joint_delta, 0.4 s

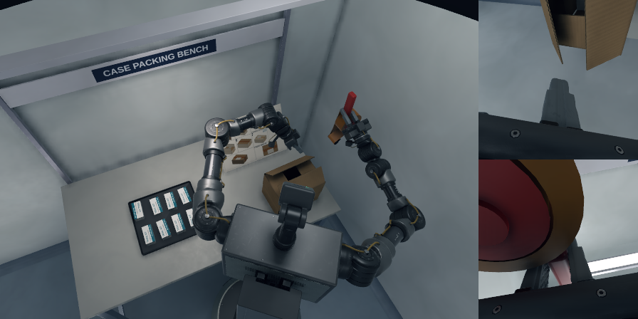R joints 61 37 -58 90 7 5 62, 734 -143 585, 65 66 37, -69 72 -9, 22. L joints 93 18 -92 75 -54 25 90, 619 2 379, -2 -66 -75, 90 31 -29, 0. Torso joints 855. Base. Camera -332 50 1649, 53 14 -83, 28 -96 2

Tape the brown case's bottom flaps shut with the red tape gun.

R495501500499504505495478 L510502482521510488439540
